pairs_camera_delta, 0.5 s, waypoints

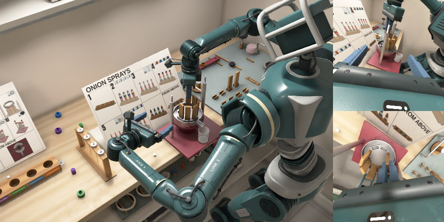R 90 -68 1396, 1 73 69, 7 -69 73, 7. L -35 39 1236, 58 -39 72, 81 37 -45, 109. Base. Camera 1057, -3 -74 -67

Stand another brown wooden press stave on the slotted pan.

R: position x=+0 y=+3 z=+3 grip=-2 | L: position x=+0 y=+0 z=+0 | base forward=+0 left=+0 turn_left=+0.0
